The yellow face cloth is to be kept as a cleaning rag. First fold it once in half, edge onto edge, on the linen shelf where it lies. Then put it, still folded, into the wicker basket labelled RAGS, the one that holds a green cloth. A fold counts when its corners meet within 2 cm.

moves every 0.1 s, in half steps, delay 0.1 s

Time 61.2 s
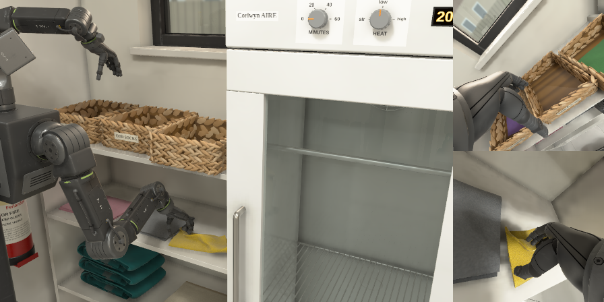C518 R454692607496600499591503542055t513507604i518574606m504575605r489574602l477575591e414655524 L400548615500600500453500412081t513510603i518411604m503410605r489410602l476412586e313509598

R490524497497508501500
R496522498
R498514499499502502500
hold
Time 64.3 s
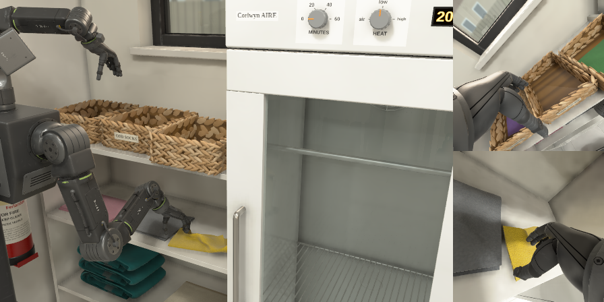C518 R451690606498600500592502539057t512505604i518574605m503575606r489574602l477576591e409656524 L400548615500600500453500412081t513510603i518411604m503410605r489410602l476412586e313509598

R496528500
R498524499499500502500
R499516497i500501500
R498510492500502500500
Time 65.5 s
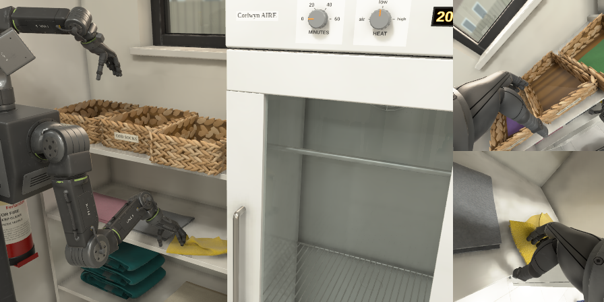C518 R448697596500600500597500526062t512503604i518576606m503578605r489576602l478575592e401657516 L400548615500600500453500412081t513510603i518411604m503410605r489410602l476412586e313509598

R488514468508504464500
R489516474510502460500i500501499e476494460
R492516477510500456500m500498500
R494516481510500456500m500497500
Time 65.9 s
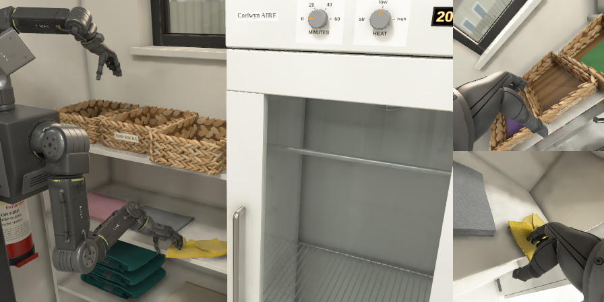C518 R447699589521598505595478522063t512502604i518576605m503578605r489577602l478575592e395656508 L400548615500600500453500412081t513510603i518411604m503410605r489410602l476412586e313509598

R494516486510500456500e496496482
R495516488510500456500e505496491
R495516488510500456500i500500501m499497500l499503499
R497516489511498458500
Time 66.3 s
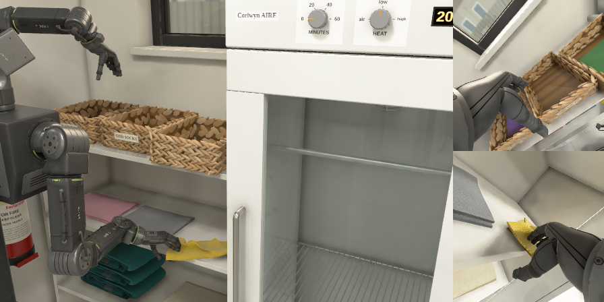C518 R447701587543590509588456520063t512502604i518577605m504577605r489577602l478575592e394655505 L400548615500600500453500412081t513510603i518411604m503410605r489410602l476412586e313509598

R496514491509498462500
R498512492508498468500m500497500
R498508495506500476500
hold
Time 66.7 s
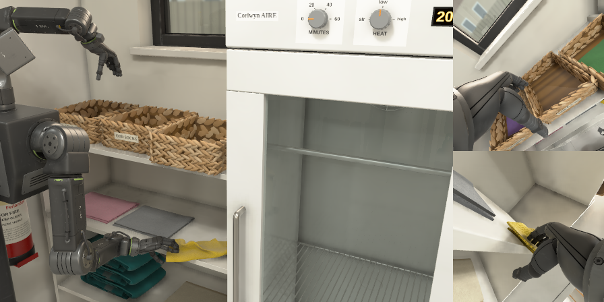C518 R447703585565575515573434517062t512502604i518578605m503577605r489577602l477576591e395655506 L400548615500600500453500412081t513510603i518411604m503410605r489410602l476412586e313509598

Ri499499500
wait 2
Ri500499500
Rt500503500i500497500m500496500r500498500l500499500
R501498498t500504500i500499500m500499500r500495500l500497501
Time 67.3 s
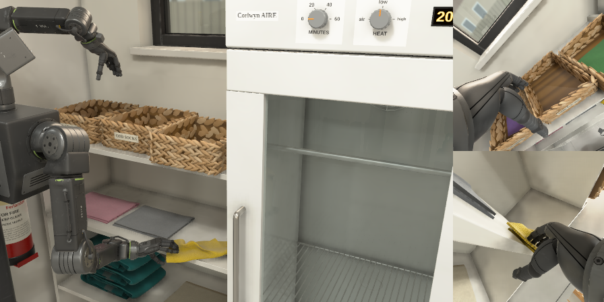C518 R448704585569571516569429516062t512502604i517577605m503576605r489577602l477577591e395656507 L400548615500600500453500412081t513510603i518411604m503410605r489410602l476412586e313509598

R501496498t501509500i500496500m500497500r500495500l500497500
R504494497t500504500i500495500m500495500
R504492497t500504500r500496500l499498499
R504492497i500495500m500495500l499500499
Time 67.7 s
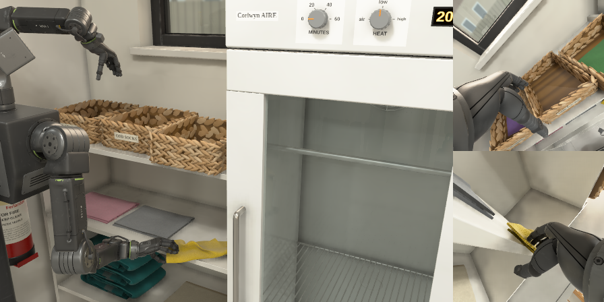C518 R448703585569571516569429516053t513509604i517574605m503574605r489572602l478571593e395656507 L400548615500600500453500412081t513510603i518411604m503410605r489410602l476412586e313509598

R503492499t500504500i500495500m500495500r500495500
R503494499i500495500m500495500l500498499
R503492499t500504500i500495500m500495500r500495500l500496500
R502492496t500504500i500495500m500495500l500495500
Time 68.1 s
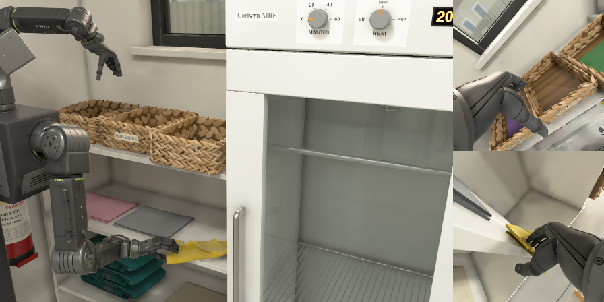C518 R449702585569571516569429516046t513511604i517570605m503570606r489568602l477570592e396655506 L400548615500600500453500412081t513510603i518411604m503410605r489410602l476412586e313509598

R502492496t500504500i500495500m500494500r500495500l500495500
R502492496t500504500i500495500m500494500r500496500l500496500
R502490496t500504500i500495500m500494500r500495500l500495500
R503490495t500504500i500495500m500494500r500496500l500496500
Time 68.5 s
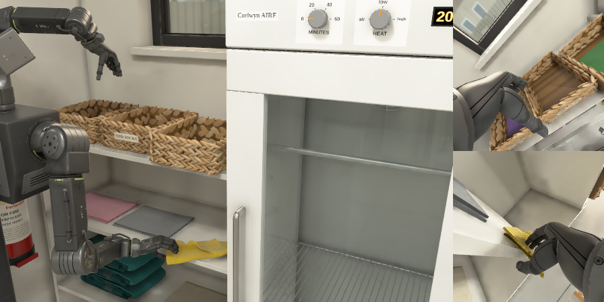C518 R449701585569571516569429516034t513516605i517563605m503563606r490561602l477563592e396655505 L400548615500600500453500412081t513510603i518411604m503410605r489410602l476412586e313509598

R501490494t500504500i500495500m500494499r500495500l500495500
R500492496t500504500i500495500m500495499l500496500
R500492496t500504500i500495500m500494500r500495500l500495500
R502492496t500505500i500495500m500496500
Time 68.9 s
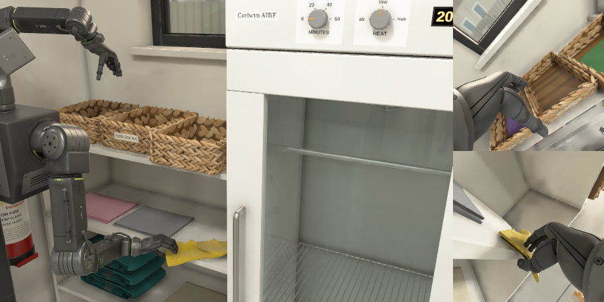C518 R450700584569571516569429516023t513521605i517557605m503556605r490556602l477558592e396655504 L400548615500600500453500412081t513510603i518411604m503410605r489410602l476412586e313509598

R503492499i500494500m500495500r500496500l500496500
R503494499t500505500
R503494499t500505499i500497499m500498499r500494500l500494500
R503494499t501512497i500494498m500496499r500494500l500493500
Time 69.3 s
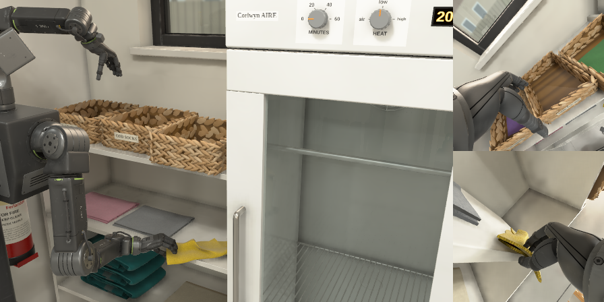C518 R451699584569571516569429516013t513526605i517551606m503551606r490551602l477553592e396655504 L400548615500600500453500412081t513510603i518411604m503410605r489410602l476412586e313509598

R503494499t501517494i500490497m500494498r500494500
R502494501t501515494i500491497
R502496501t501514495i499491497m501495498
Ri499491497m501495498r500498500l500499500
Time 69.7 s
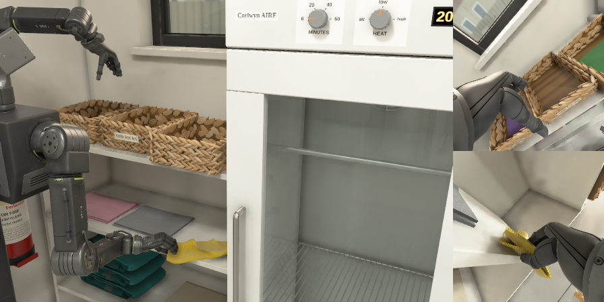C518 R451698584569571516569429516004t513532603i518549605m503549605r489545602l477546592e397655503 L400548615500600500453500412081t513510603i518411604m503410605r489410602l476412586e313509598

hold
Ri500490497m500494498l500498500
Rt501514494r500499500
hold
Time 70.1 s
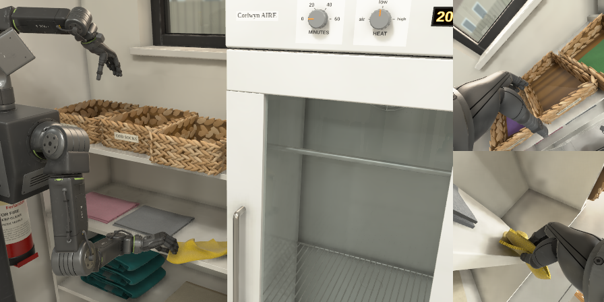C518 R452698584569571516569429516004t513533603i517549605m504549605r489544602l477545592e397655504 L400548615500600500453500412081t513510603i518411604m503410605r489410602l476412586e313509598

Ri499489496r500499500
hold
R498494499m500494498
R500486500501498498500t502515494
R501474498501496498500r500499500l500499500
R503460499501494498500
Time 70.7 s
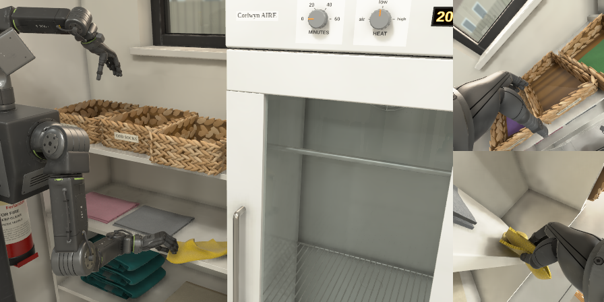C518 R452697584569571516569429516003t513532603i517548605m503548606r489543603l477544592e397655503 L400548615500600500453500412081t513510603i518411604m503410605r489410602l476412586e313509598

R504444502501492498500
R505432503502490496500
R509424505501488494500
R514418508502486492500
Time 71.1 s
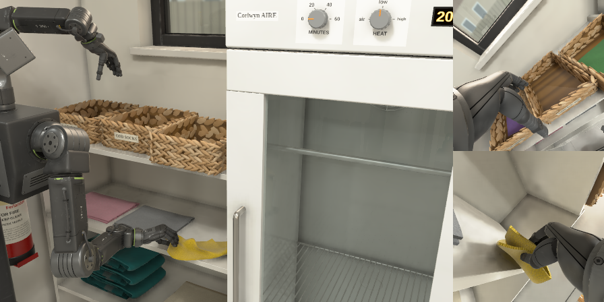C518 R453689585569570519567429519003t513532604i517548605m503547605r489542603l477543592e398653499 L400548615500600500453500412081t513510603i518411604m503410605r489410602l476412586e313509598

R525414513502484492500
R533412515503480490500
R543410521506478489500
R548410524506474489500e572476480
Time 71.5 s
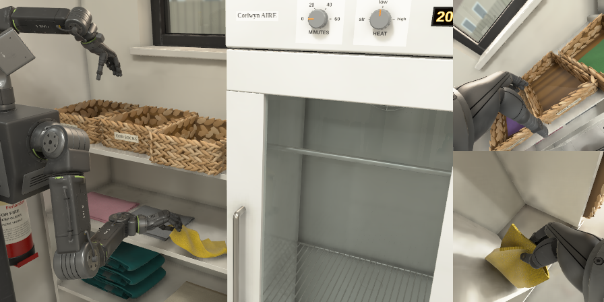C518 R456676587569568525563426523003t513532603i517548605m503547605r489542603l477543592e403651495 L400548615500600500453500412081t513510603i518411604m503410605r489410602l476412586e313509598

R553410528507472488500e581472485
R555414532507470488500t501515494e585468489
R559422534507470488500e584466495
R563430539508470489500e581464501
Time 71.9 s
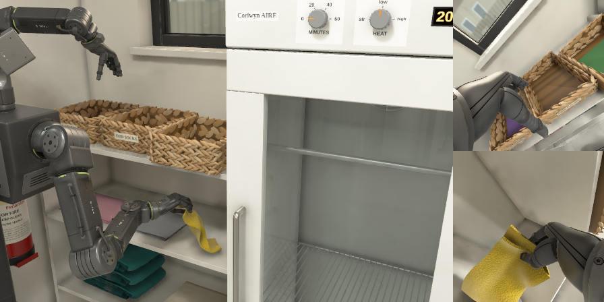C518 R464661591569562537555422530003t514533603i517548605m503547605r489542603l477543592e416647492 L401548615500600500453500412081t513510603i518411604m503410605r489410602l476412586e313509598

R561440539507472490500e574466506
R555450537507474490500e564468507
R546462529507478492500
R533474523505484496500
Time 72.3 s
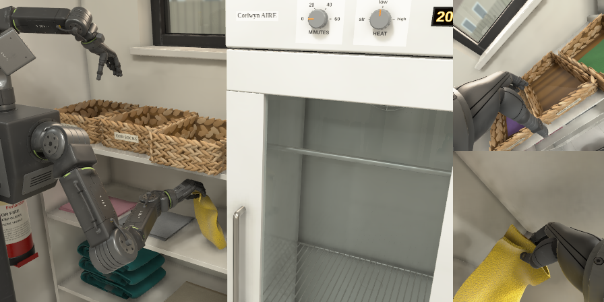C518 R475650599565556551544417535003t514533603i517549606m503547606r489542603l477543592e429641493 L401548615500600500453500412081t513510603i518411604m503410605r489410602l476412586e313509598

R520482513504490497500
hold
R500494500501498498500
hold
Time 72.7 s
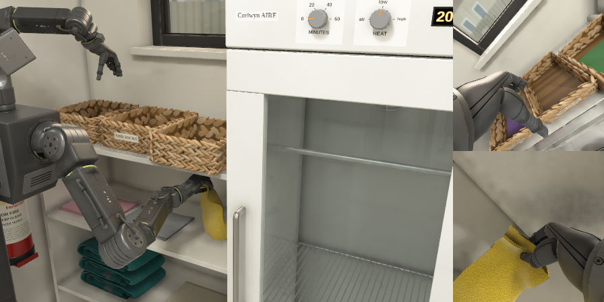C518 R481645603561553559539415537002t514533603i517549606m503547606r489542603l477543592e433639494 L401548615500600500453500412081t513510603i518411604m503410605r489410602l476412586e313509598

hold
hold
hold
hold
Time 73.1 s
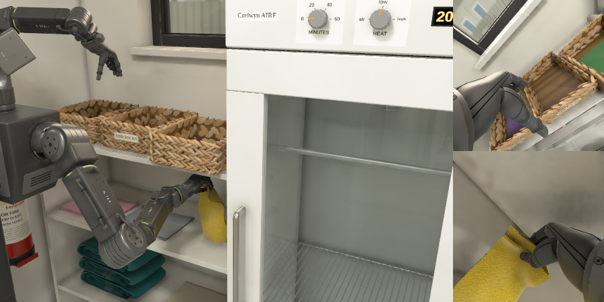C518 R481645603561553559538415537002t514533603i517549606m503547606r489542603l477543592e434638494 L401548615500600500453500412081t513510603i518411604m503410605r489410602l476412586e313509598

hold
hold
hold
hold
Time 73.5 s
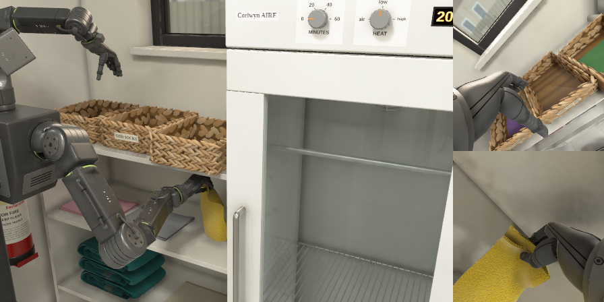C518 R481645603561553559538415537002t514533603i517549606m503547606r489542603l477543592e433639494 L401548615500600500453500412081t513510603i518411604m503410605r489410602l476412586e313509598

hold
R497498501
hold
hold
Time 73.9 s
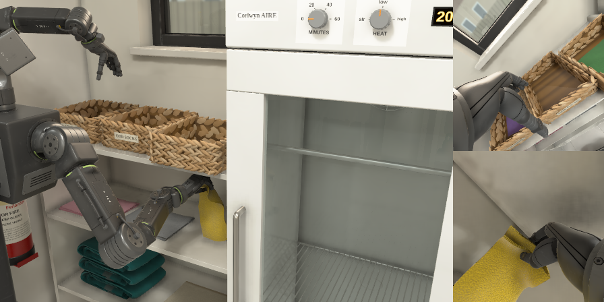C518 R481645603561553559538415537002t514533603i517549606m503547606r489542603l477543592e433639494 L401548615500600500453500412081t513510603i518411604m503410605r489410602l476412586e313509598

hold
hold
R496498498
hold
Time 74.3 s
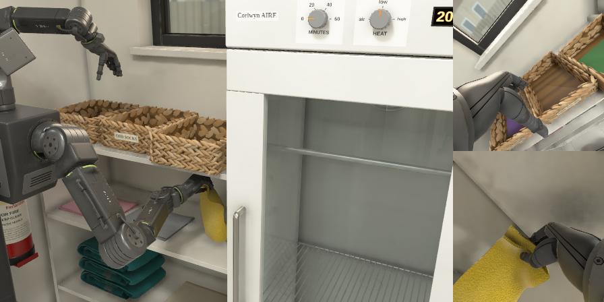C518 R481645603561553559538415537002t514533603i517549606m503547606r489542603l477543592e433639494 L401548615500600500453500412081t513510603i518411604m503410605r489410602l476412586e313509598

hold
hold
hold
hold
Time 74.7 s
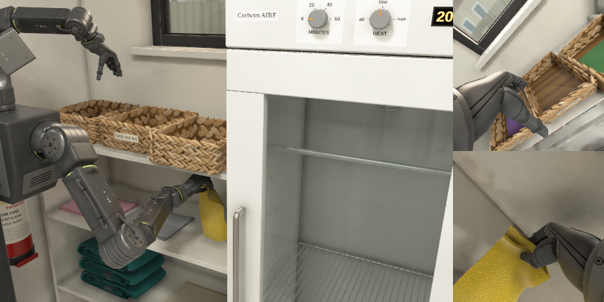C518 R481645603561553559538415537002t514533603i517549606m503547606r489542603l477543592e433639494 L401548615500600500453500412081t513510603i518411604m503410605r489410602l476412586e313509598

hold
hold
hold
hold
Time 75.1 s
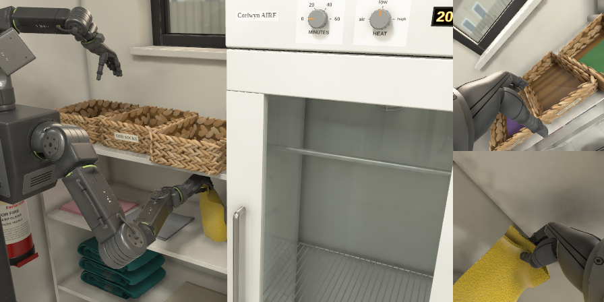C518 R481645603561553559538415537002t514533603i517549606m503547606r489542603l477543592e433639494 L401548615500600500453500412081t513510603i518411604m503410605r489410602l476412586e313509598

hold
hold
hold
hold
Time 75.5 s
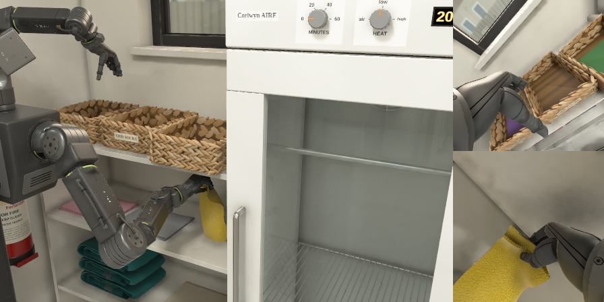C518 R481645603561553559538415537002t514533603i517549606m503547606r489542603l477543592e433639494 L401548615500600500453500412081t513510603i518411604m503410605r489410602l476412586e313509598

hold
R503498506
R512498516
R522498530500498500500
R534498543
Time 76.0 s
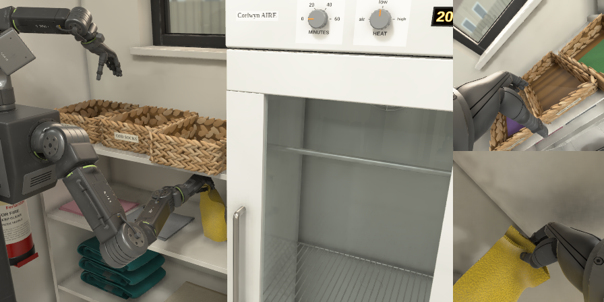C518 R483645604561553559538415537002t514533603i517549606m503547606r489542603l477543592e434639495 L400548615500600500453500412081t513510603i518411604m503410605r489410602l476412586e313509598

R545498556500496500500e528504558
R552498564e531502569
R554496568500496500500
R550496563
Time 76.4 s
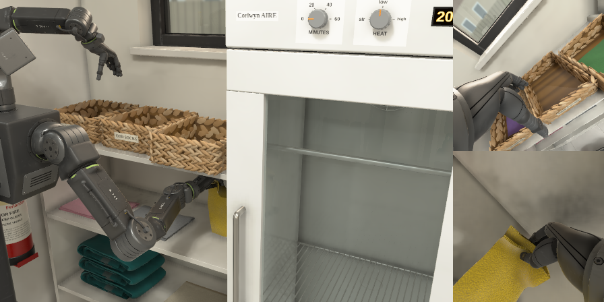C518 R490646613560553560538415537002t514533603i517549606m503547606r489542603l477543592e438640504 L401548615500600500453500412081t513510603i518411604m503410605r489410602l476412586e313509598

R538498548
R520504527497498501500
R496508500496498503500
R478512474495498504500
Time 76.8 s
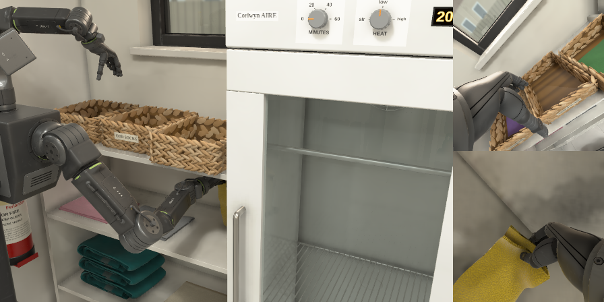C518 R497646622559554560537416538002t514533603i517549606m503547605r489542603l477543592e441640514 L401548615500600500453500412081t513510603i518411604m503410605r489410602l476412586e313509598

R462518457495498504500e494494452
R454524446494500506500r500499500e490492442
R450532446493500508500e488492441
R450538446491500509500
